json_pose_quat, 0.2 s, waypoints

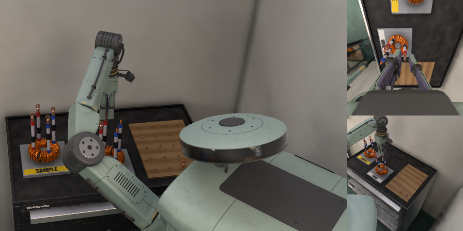R 663 -192 191, 0 0 -100, 76 -66 0, 18. Base. Camera -288 1022 1244, 41 -72 -56, -83 -56 10
{"arm": {"position": [0.663, -0.192, 0.191], "rotation": [0.001, 0.910, 0.415, 0.000], "gripper": 0.018}, "base": [0.000, 0.000, 0.000]}

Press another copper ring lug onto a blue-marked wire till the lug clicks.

{"arm": {"position": [0.650, -0.209, 0.207], "rotation": [0.008, 0.910, 0.415, 0.004]}}
